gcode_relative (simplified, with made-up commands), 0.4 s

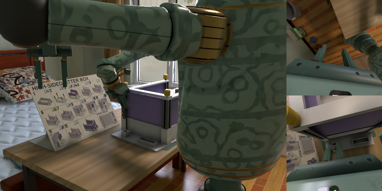R 494 -237 941, -14 -49 -86, -97 26 1, 12. L 441 249 1131, 0 0 -100, -75 -66 0, 51. Base. Camera -84 774 1265, 42 -88 -23, -90 -43 0

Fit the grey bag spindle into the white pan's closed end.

T1 G91 G1 X-1.7 Y-6.9 Z-42.6 A0.0 B0.0 C0.0 S0.0
